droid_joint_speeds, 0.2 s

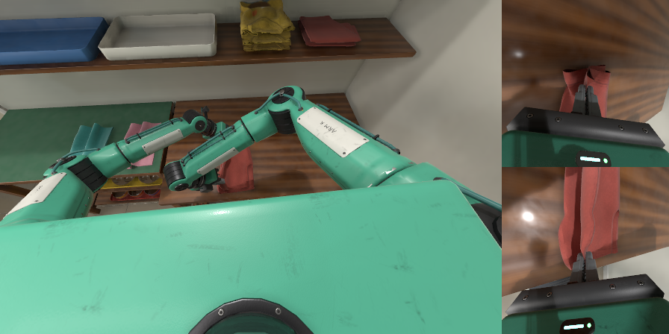R joints 73 -13 -115 90 71 -102 101, 382 89 823, 19 -49 -85, 10 -85 52, 3. L joints 51 32 -76 89 71 -50 42, 606 44 808, 16 -54 -83, -18 -84 51, 3. Torso joints 696. Base. Camera 118 -5 1466, 44 -5 -90, -11 -99 0

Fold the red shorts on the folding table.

[0.00, 0.02, 0.00, 0.02, 0.00, 0.00, 0.01, 1.00, 0.00, -0.01, 0.00, 0.00, -0.01, -0.01, 0.02, 1.00, 0.000, 0.000, 0.000, 0.00]
